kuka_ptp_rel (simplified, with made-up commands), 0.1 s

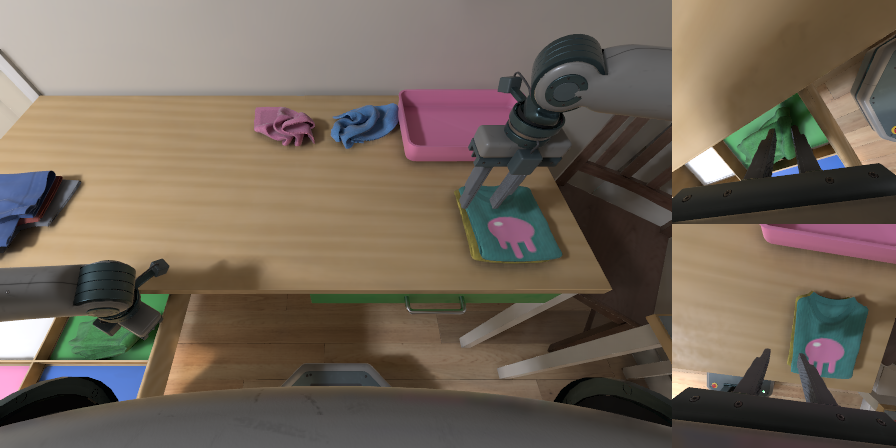R joints 96 58 -100 126 90 -84 68, 482 -287 898, 0 0 -100, 0 -100 0, 50. L joints 58 74 -108 138 39 -86 51, 290 446 684, 0 34 -94, -43 -85 -31, 29. Torso joints 654. Base. Head 0 57. Camera 124 0 1366, 54 0 -84, 0 -100 0

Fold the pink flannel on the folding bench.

L: PTP_REL {A1 0.30, A2 0.58, A3 0.24, A4 0.34, A5 0.55, A6 0.64, A7 -0.50}
